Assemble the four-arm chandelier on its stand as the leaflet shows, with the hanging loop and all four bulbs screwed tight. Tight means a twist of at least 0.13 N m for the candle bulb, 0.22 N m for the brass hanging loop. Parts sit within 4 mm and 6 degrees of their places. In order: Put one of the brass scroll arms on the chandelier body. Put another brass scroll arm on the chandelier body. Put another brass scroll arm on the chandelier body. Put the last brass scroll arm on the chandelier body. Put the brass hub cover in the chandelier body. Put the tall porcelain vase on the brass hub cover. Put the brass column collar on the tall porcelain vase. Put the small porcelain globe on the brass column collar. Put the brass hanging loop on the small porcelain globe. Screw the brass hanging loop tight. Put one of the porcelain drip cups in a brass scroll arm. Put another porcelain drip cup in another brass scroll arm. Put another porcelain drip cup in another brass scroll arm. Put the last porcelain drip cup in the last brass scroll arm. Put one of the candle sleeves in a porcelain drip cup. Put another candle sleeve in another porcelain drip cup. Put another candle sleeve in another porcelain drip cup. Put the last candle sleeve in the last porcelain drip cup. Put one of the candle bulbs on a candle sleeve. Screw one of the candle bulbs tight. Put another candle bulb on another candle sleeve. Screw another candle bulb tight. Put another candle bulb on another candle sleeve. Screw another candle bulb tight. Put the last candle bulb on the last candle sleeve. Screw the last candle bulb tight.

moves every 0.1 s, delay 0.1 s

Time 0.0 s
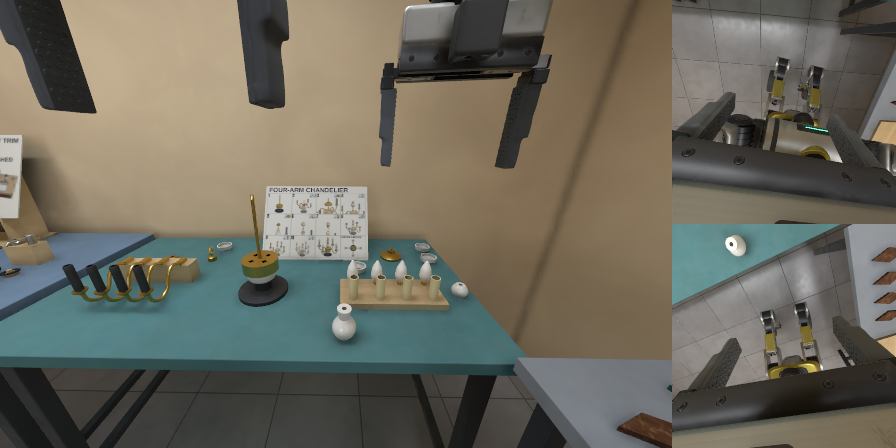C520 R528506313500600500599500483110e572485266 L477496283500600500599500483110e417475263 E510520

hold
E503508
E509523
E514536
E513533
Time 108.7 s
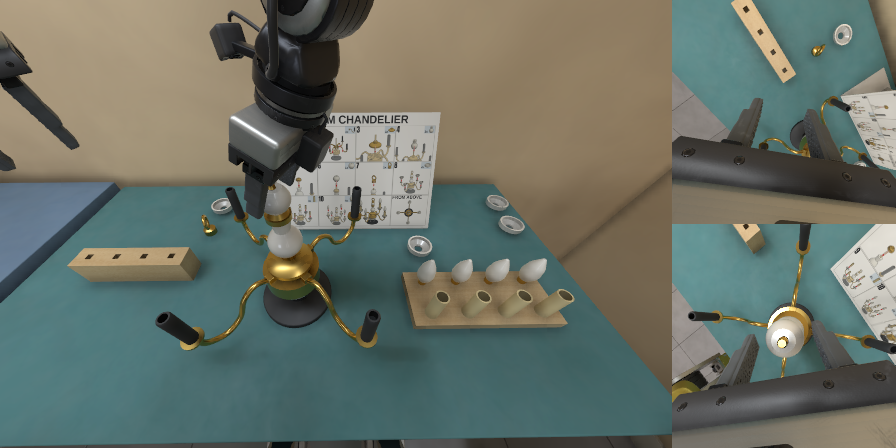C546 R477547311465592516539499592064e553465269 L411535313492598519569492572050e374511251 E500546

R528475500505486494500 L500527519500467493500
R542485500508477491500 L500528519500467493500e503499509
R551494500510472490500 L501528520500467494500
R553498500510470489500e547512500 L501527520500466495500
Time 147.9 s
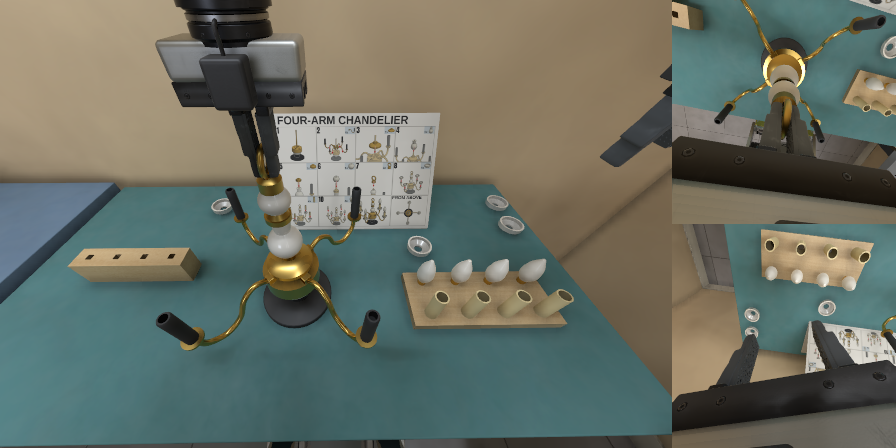C546 R587533312508598520407514467064e624507249 L478539310500600500600500491007e411502293 E500546

L500500500499556500500e501508504
L500500500499556500500
L500500500499552500500
L500500500499533500500
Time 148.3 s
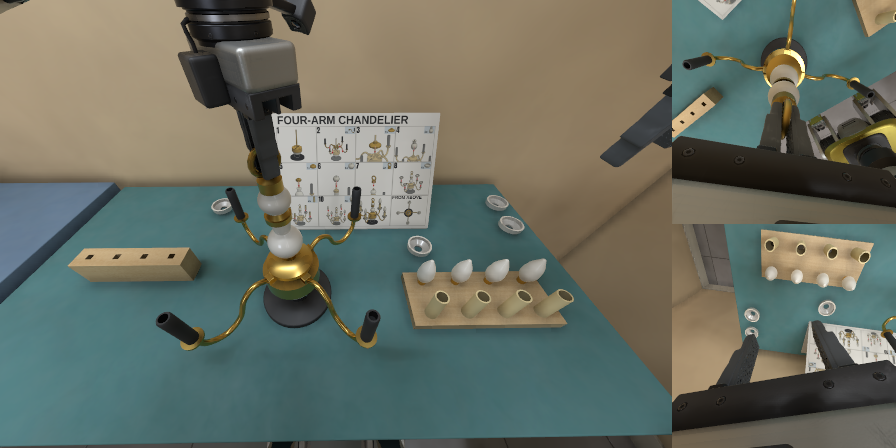C546 R587533312508598520407514467064e624507249 L478539310500600500559500419007e411505294 E500546

hold
hold
hold
L499500500500500500540
L499500500500500500540
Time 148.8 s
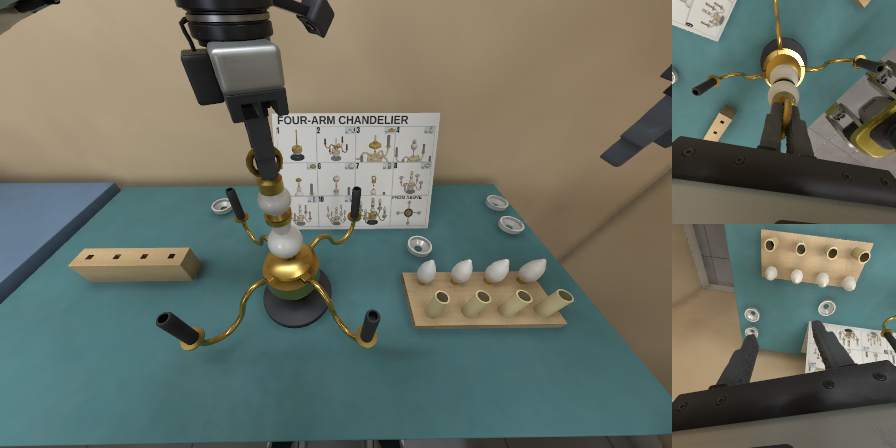C546 R587532312508598520407514467064e624507249 L478539310500600500542500409007e412507295 E500546

L500500500499500500540
L501500500499500500513
hold
hold
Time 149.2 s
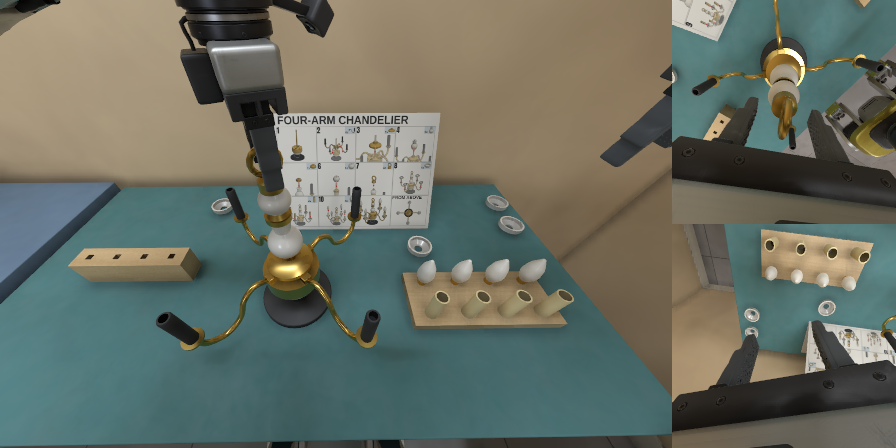C546 R587533312508598520407514467064e624507249 L478539310500600499542500409060e412507295 E500546

L500500500500487500500e499494497
L500500500500465500500
L499500500500449501500
L499500500500444501500e498487494
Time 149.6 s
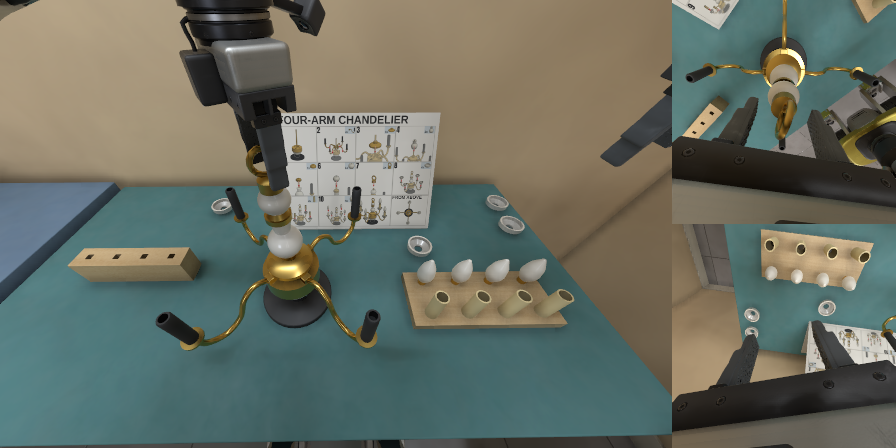C546 R587532312508598520407514467064e624507249 L478539310500600499563500423060e411505294 E500546

L500500500500444500500
L500500500501445500500
L500500500500444500500e499487492
L500500500500444500500
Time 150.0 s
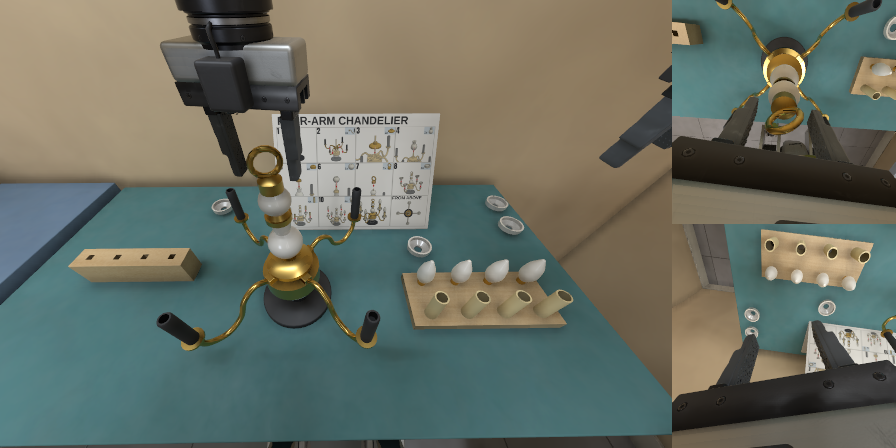C546 R587533312508598520407514467064e624507249 L478540311500600500600500497060e410500292 E500546

L500499500500444500500
L501500500500444500500
L500500500500444500500e501486491
L500500500500445500500
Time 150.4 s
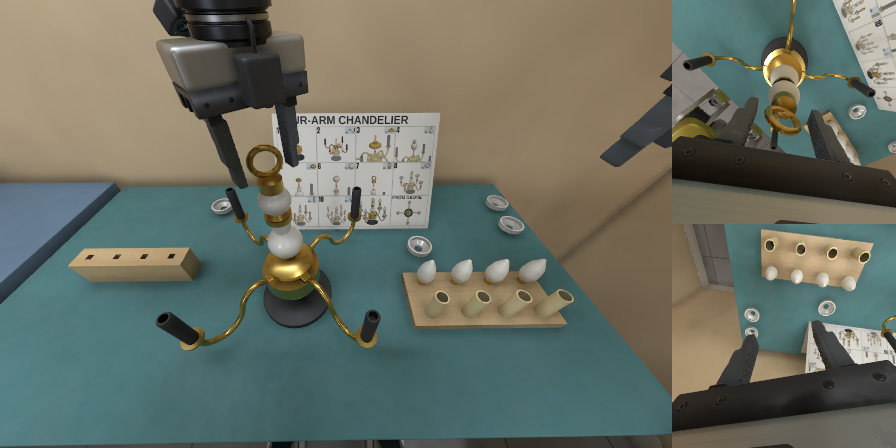C546 R587533312508598520407514467064e624507249 L478539311500600499568500574060e410495289 E500546

L500499500500445501500
L500500500500444501500e503485491
L500500500501444500500
L500500500501444500500
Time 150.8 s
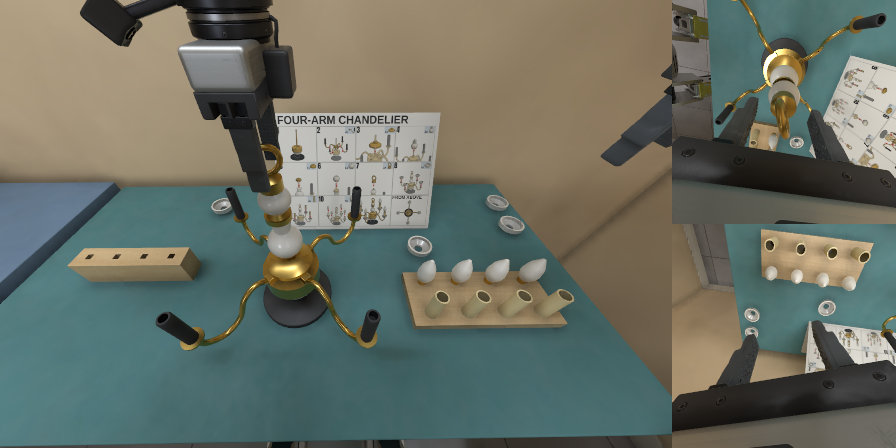C546 R587532312508598520407514467064e624507249 L478539310500600499489501599060e411488284 E500546

L500500500500444500500e505485489
L500500500500444500500
L500499500500445500500
L500500500500445500500e508484488
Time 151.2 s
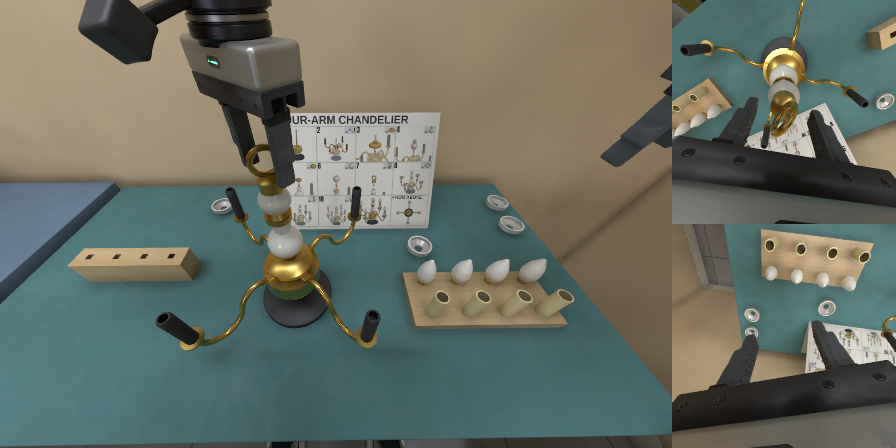C546 R587532312508598520407514467064e624507249 L478539311500600500418500557060e413482280 E500546

L500500500500444500500
L500499499500444501500
L500500500500444501500
L500500501500444500500e507490491
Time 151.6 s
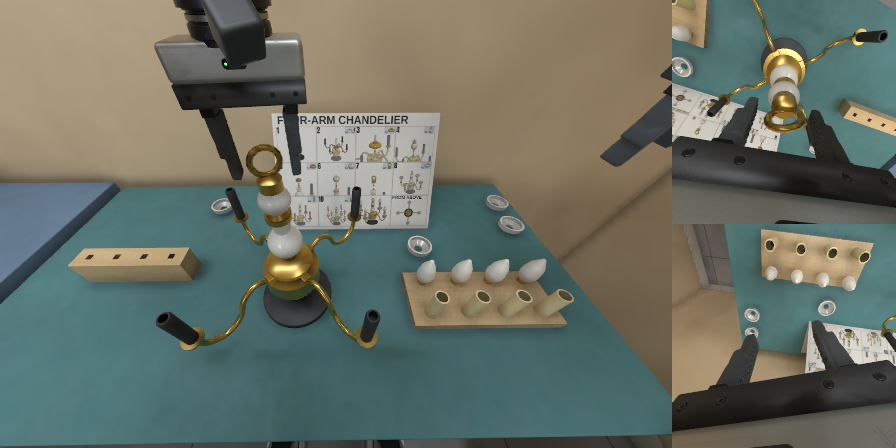C546 R587532312508598520407514467064e624507249 L478539310500600500403500475060e416475274 E500546

L500500500500445500500e502497497
L500500500500445500500e501499499
L500500500500444500500e502497498
L500500500500444501500
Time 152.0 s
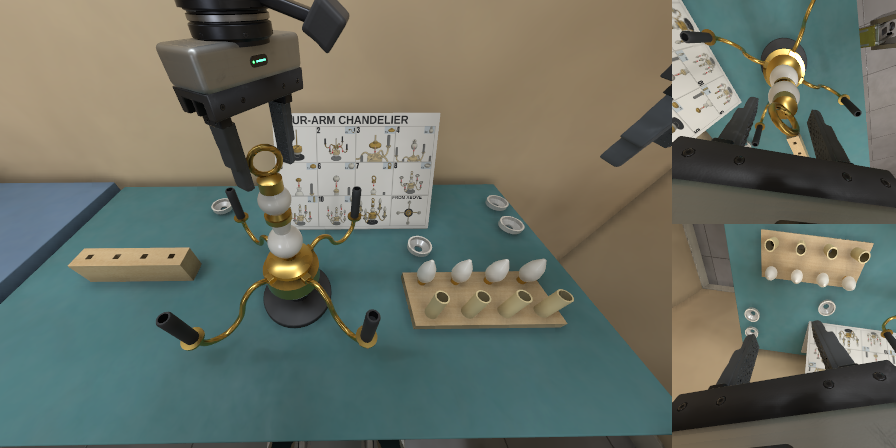C546 R587532312508598520407514467064e624507249 L478539311500600500455500411060e419472272 E500546

L500500499500457501460
L500499500500480500460
L500500500500495500460
L500500501500500500473
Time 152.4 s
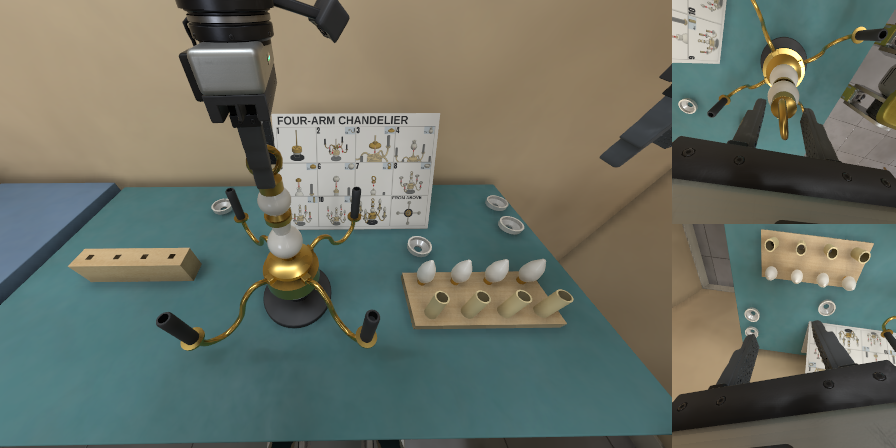C546 R587533312508598520407514467064e624507249 L478539310499600500514500401027e421469269 E500546

L500500500
hold
L500500500500511500500
L500500500500532500500
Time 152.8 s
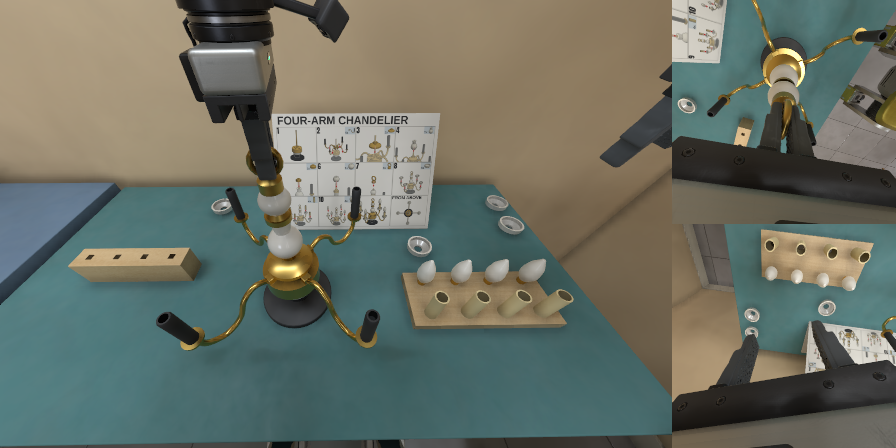C546 R587533312508598520407514467064e624507249 L478539310499600500514500401007e421469269 E500546

L500500501500546499500
L500500501500550499500
L500500501499551499500
L500500501499551499500
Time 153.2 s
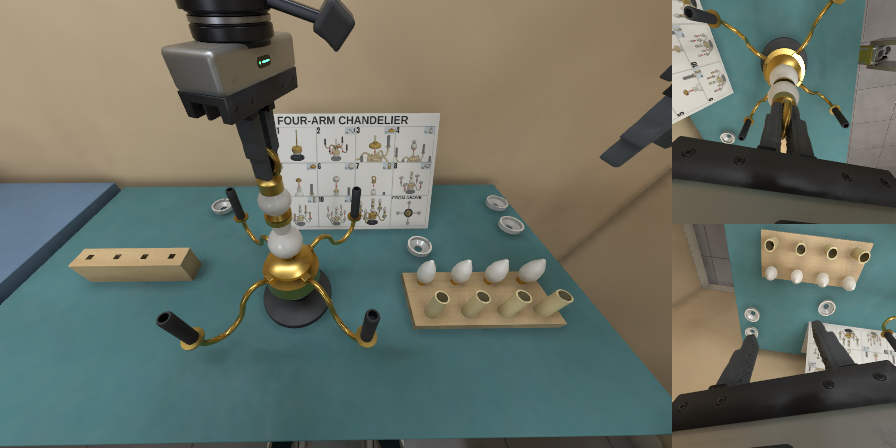C546 R587533312508598520407514467064e624507249 L478539310499600500455500411007e417475274 E500546

L500500501499550499500
L500500501499550499500e494513510
L500500501499539500500
L500500501499519500500
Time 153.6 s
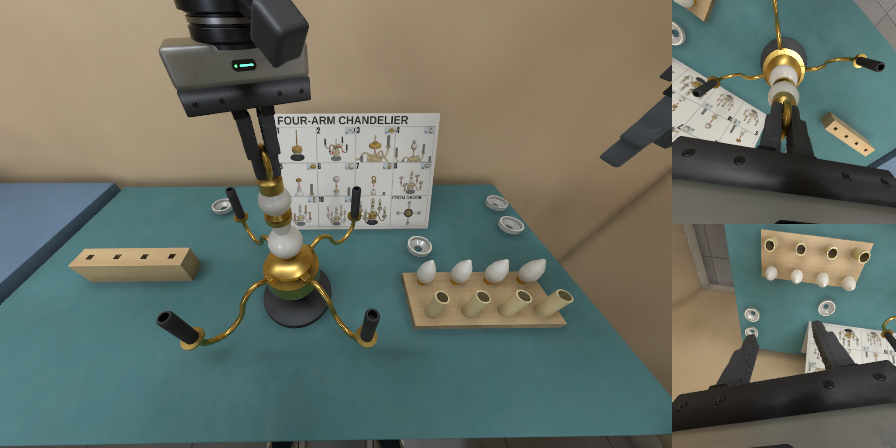C546 R587533312508598520407514467064e624507249 L478539310499600501405500468007e413481279 E500546

hold
hold
L500500501499518500500
L500500501499536500500
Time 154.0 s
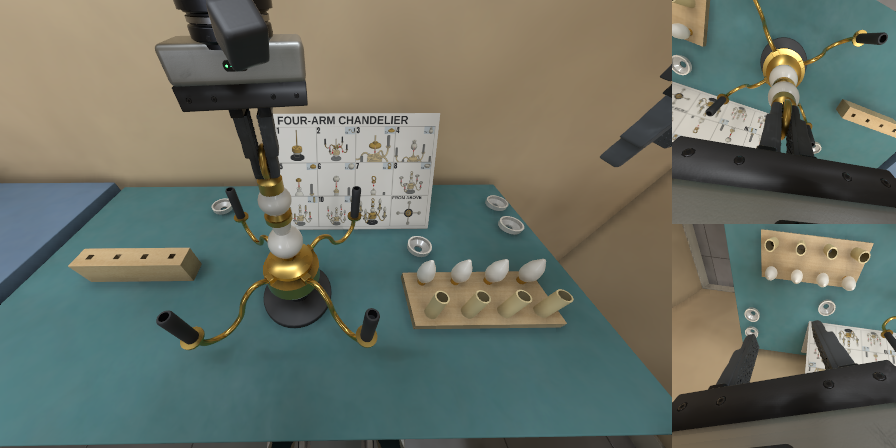C546 R587533312508598520407514467064e624507249 L478539310500600501401500484007e413482280 E500546

L500500501499542500500
L500500501499542500500
L500500501499542500500e498509507
L501500501499543500500
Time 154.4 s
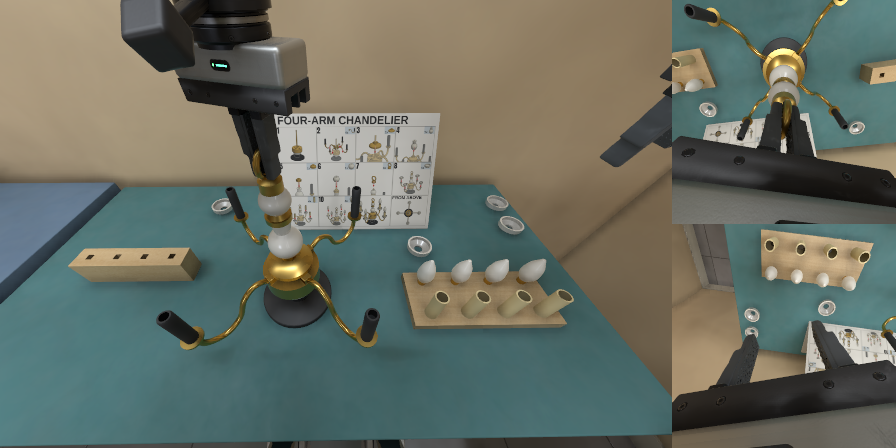C546 R587533312508598520407514467064e624507249 L478539310500600501409500542007e411487284 E500546

L501500501499543500500
L501500501499543500500
L501500501499544500500e500510506
L501501501500542500500
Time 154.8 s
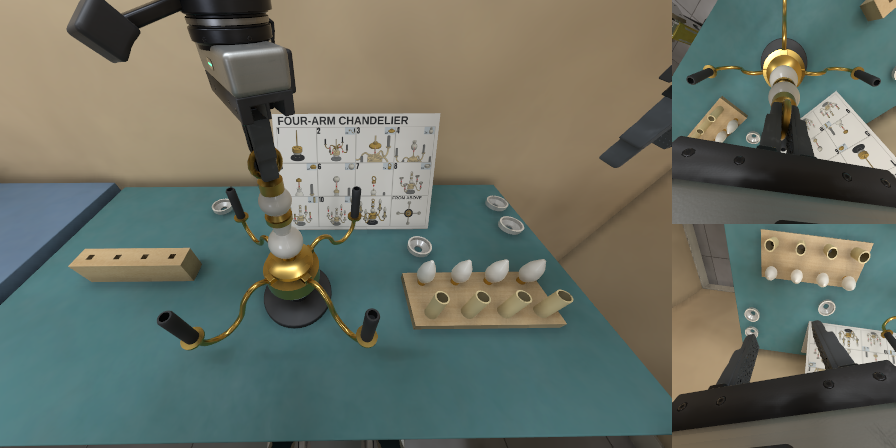C546 R587533312508598520407514467064e624507249 L478540310500600500452500588008e410492287 E500546

L500500500500493500500
hold
hold
hold
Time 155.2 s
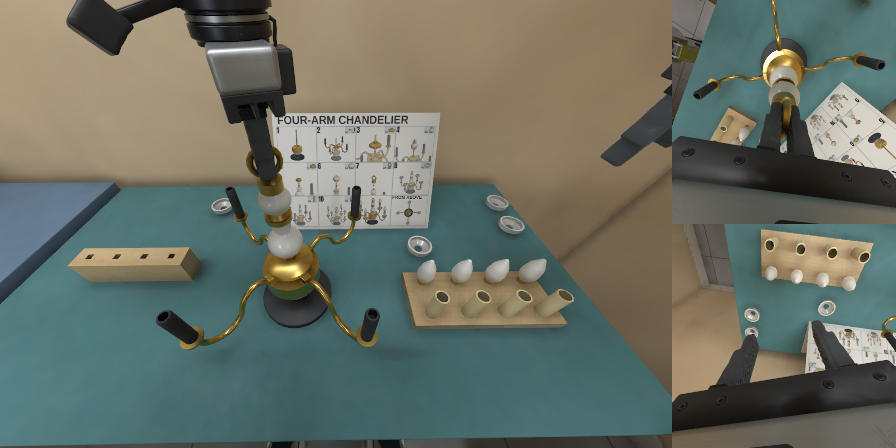C546 R587532312508598520407514467064e624507249 L478539310500600500460500592008e410492287 E500546

hold
L501500501500510500500
L501500501500518499500
L501500501500514499500
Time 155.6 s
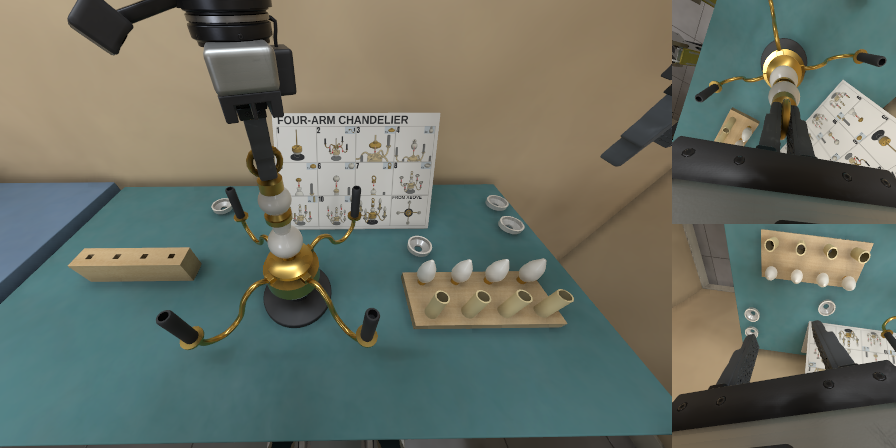C546 R587532312508598520407514467064e624507249 L478539310500600500468500595009e410493287 E500546

L501500500
hold
hold
L501500500500502500540
hold
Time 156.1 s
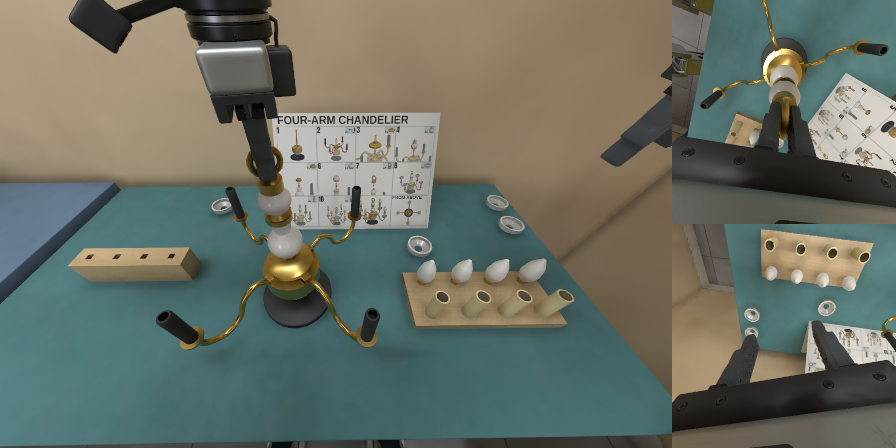C546 R587532312508598520407514467064e624507249 L478539310500600500474500597010e410493288 E500546

hold
hold
hold
hold
R504508507501494497531 L500489500
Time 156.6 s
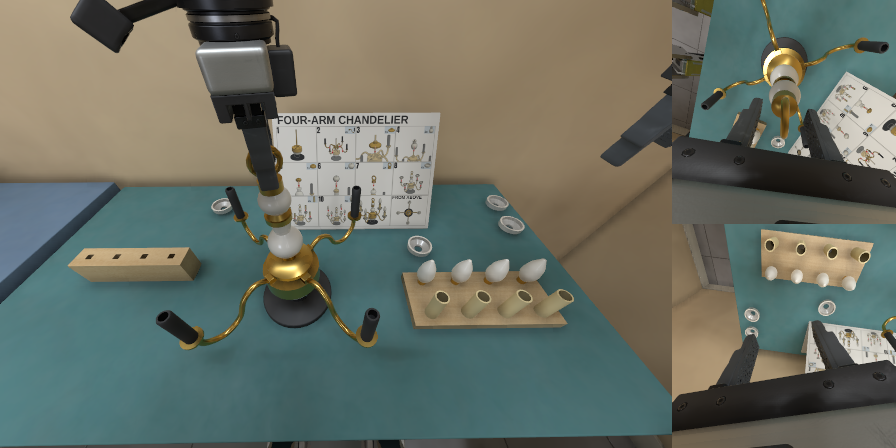C546 R587532312508598520407514467064e624507249 L479539310500600500476500597050e411493288 E500546

R508516515501487494500 L499478500
R512525524501480491500 L495470501
R516532532502474489500 L487469501501499500500
R518536536502470486500 L470481501503496501500e480495484
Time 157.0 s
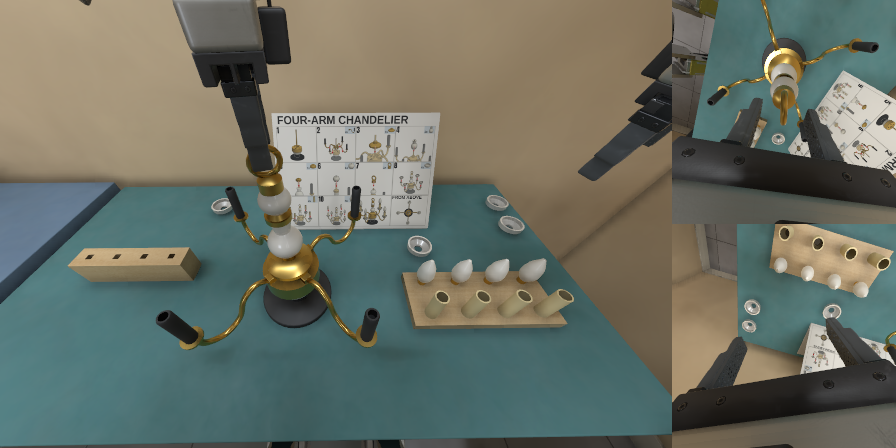C546 R591539318512597523416522451095e624508250 L478531310500600500476500597050e411491286 E500546

R518536536502469485500 L454495500504494502500e466504478
R517536536501470484500 L445503501504494502500e460512475
R518536537501471483500 L443506501505493502500
R519536537500471482500e496508517 L443507501505493502500
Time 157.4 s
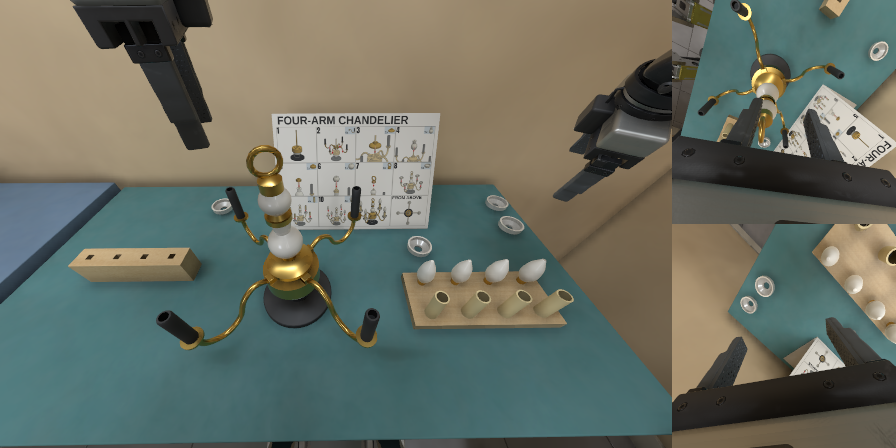C546 R598555334521593532452538421095e624512255 L460527311498600506469494595050e398492278 E500546

R519536536499471482500e496512518 L443507501505493502500
R518536537498472481500e494511520 L443507501505493501500
R518536537498473480500e492510522 L444507501505493501500
R518536536497473480500e491513523 L447506501505494502500
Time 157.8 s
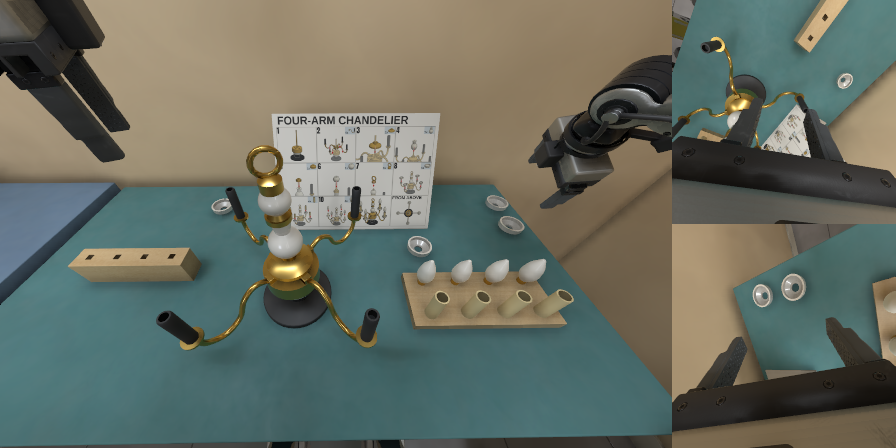C546 R607571350530586541502542409095e622516263 L434530311495599513459486590050e383502264 E500546

R518536536496473480500 L453505501504495502500
R518536537495474479500 L465504501503496501500
R517535537495475478500e483520529 L477503501502497501500
R516534534495477478500e482522527 L489502500501498501500
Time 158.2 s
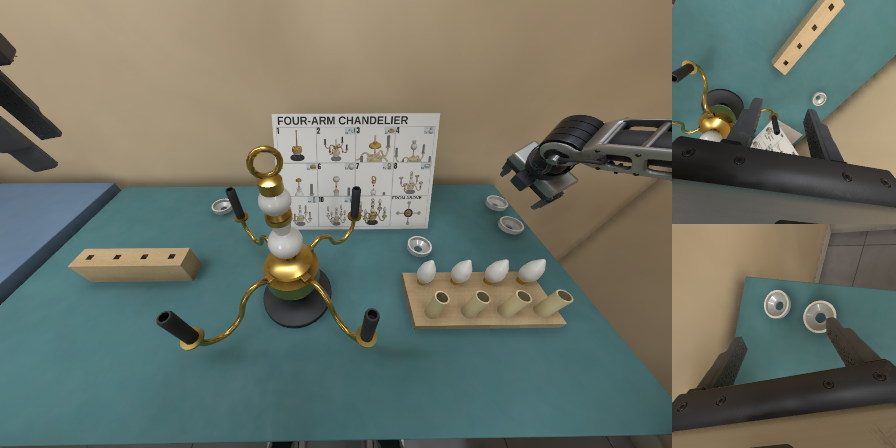C546 R615588366537579549549528417095e616521275 L414532312493598519452480585050e375512253 E500546

R516531530495480480500 L497500500
R511522524497485485500
R507514516498490490500e490515511 Le500500500
R504506507499495495500e497511503
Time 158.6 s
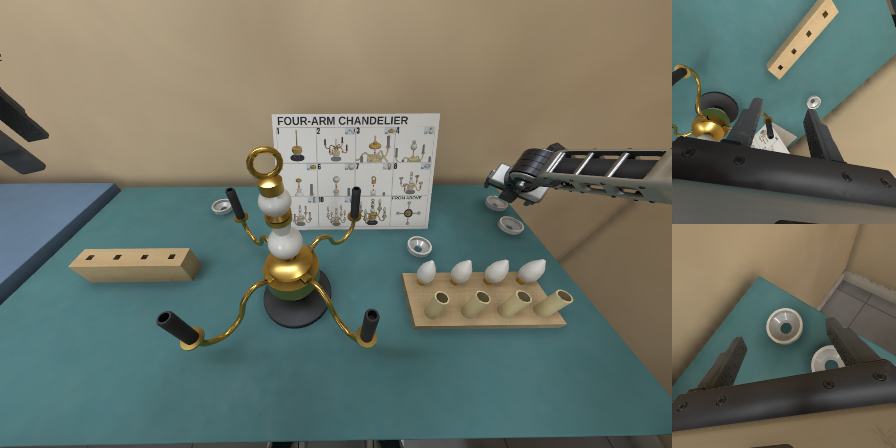C546 R621601379543571555576504435095e608529285 L411533312492598520451479584050e374513252 E500546

R501502502
hold
hold
R502507504500501500482
